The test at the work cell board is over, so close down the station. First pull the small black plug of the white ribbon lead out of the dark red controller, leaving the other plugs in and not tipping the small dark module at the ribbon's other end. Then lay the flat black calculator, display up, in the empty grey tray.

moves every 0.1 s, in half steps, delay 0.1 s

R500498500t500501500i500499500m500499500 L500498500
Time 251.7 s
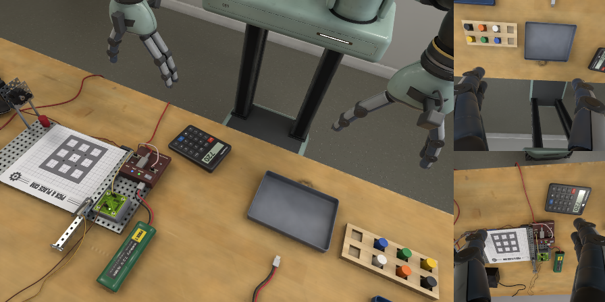C552 R462598376500600500591500459126t500425646i512574647m488574647e474541397 L574587324500600500409500541126t500575645i512426647m488426647e579532348

R504508484500494500500t500512500i500488500m500488500
R508524461499484497500
R513546430497472496500t500510499i500490499m500490499
R519562403498462495500t500507499i500490499m500490499
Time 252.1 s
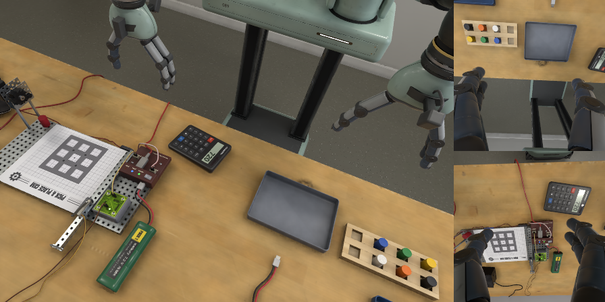C552 R463600372501600500593499463109t500436646i512562647m488562647e474542395 L574587324500600500409500541126t500575645i512426647m488426647e579532348

R521576386496456495500t500506500i500489500m500489500
R524584376496452495500t500506500i500488500m500488500
R523590383494452494500t500506500i500488500m500488500
R521596395494454494500t500507500i500488500m500488500
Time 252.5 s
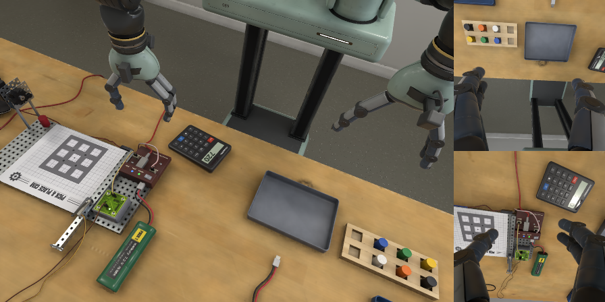C552 R466611355504600499599496486088t500444646i512549647m488549647e474551381 L574587324500600500409500541126t500575645i512426647m488426647e579532348

R515594422496462495500t500508500i500488500m500488500
R511588451495474497500t500509500i500488500m500488500
R507566474496486498500t500509500i500490500m500490500
Rt500509500i500495500m500495500
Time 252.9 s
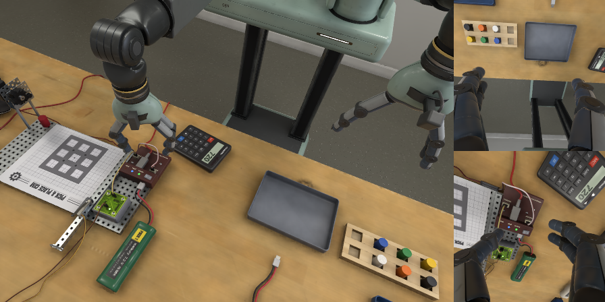C552 R468626343506600498600494506065t500453646i512535647m488535647e474564367 L574587324500600500409500541126t500575645i512426647m488426647e579532348

R502516496t500509500i500496500m500496500
Rt500511500i500498500m500498500
Rt500504499i500495499m500495499
Rt500515497i500487497m500487497
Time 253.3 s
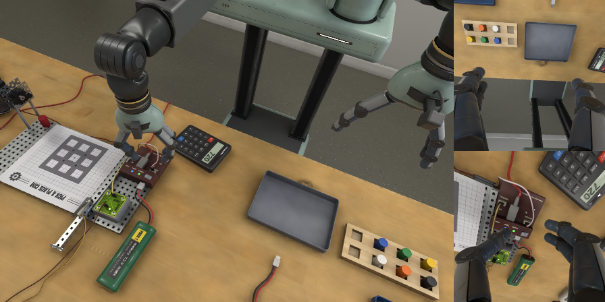C552 R469630342507600497600494507048t500465646i512530647m488530647e474568366 L574587324500600500409500541126t500575645i512426647m488426647e579532348

Rt500506499i500496499m500496499
Rt500514497i500493498m500493498
Rt500496502i500507502m500507502
R499496502t500494502
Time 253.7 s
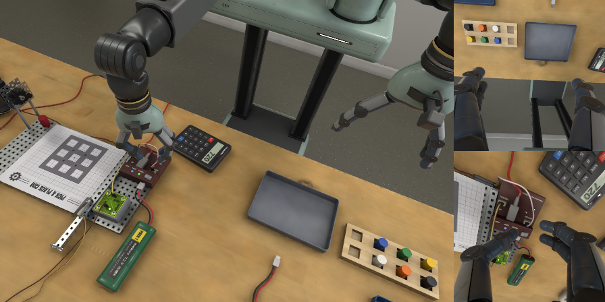C552 R469630342507600497600494507028t500477643i512522645m488522645e474568366 L574587324500600500409500541126t500575645i512426647m488426647e579532348

hold
hold
hold
Rt500502500m500499500
Rt500518500m500487500
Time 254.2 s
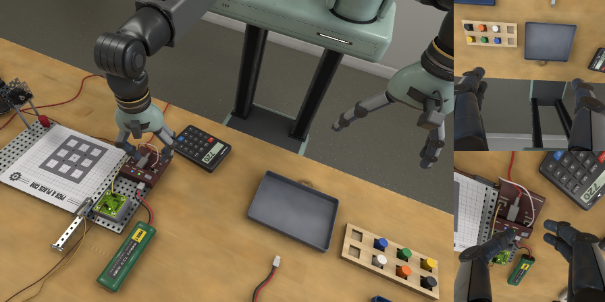C552 R469630342507600497600494507043t500469646i512529647m488529647e474568367 L574587324500600500409500541126t500575645i512426647m488426647e579532348

Rt500518500
Rt500515500
hold
hold
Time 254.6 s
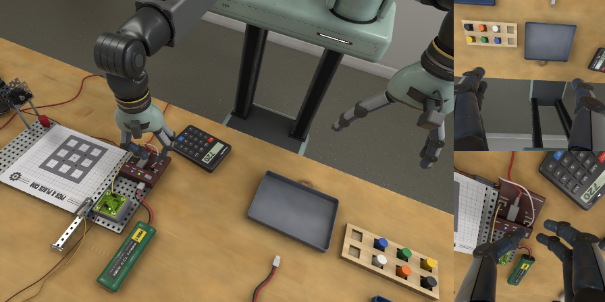C552 R469629342507600497600494507019t500487646i512529647m488517647e474568367 L574587324500600500409500541126t500575645i512426647m488426647e579532348

hold
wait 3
R497512501500498500500
R495524502
R495536502
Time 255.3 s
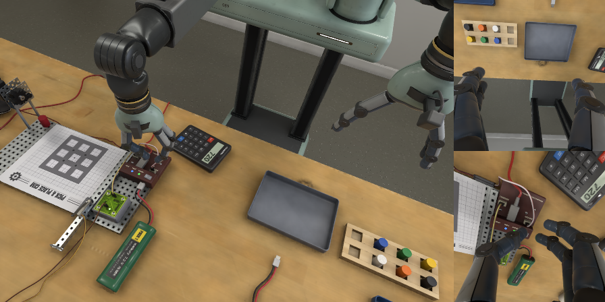C552 R468630342507600497599494508017t500489646i512529647m488516647e474568367 L574587324500600500409500541126t500575645i512426647m488426647e579532348

R496538503
R499536502
R499532502
R500526500
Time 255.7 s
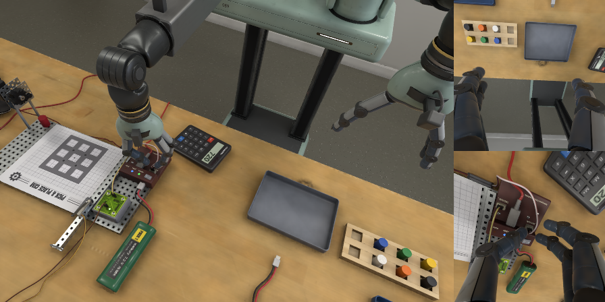C552 R468636342507600497599494508017t500489646i512529647m488516647e473573367 L574587324500600500409500541126t500575645i512426647m488426647e579532348

R502520501
hold
hold
hold
